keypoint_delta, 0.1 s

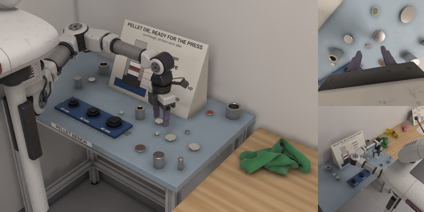R 10 915 1351, 0 100 1, 51 1 -86, 56. Base. Camera 992, 0 54 84, 100 0 0

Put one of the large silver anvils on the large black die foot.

R531500482505501501500500499 B500500500
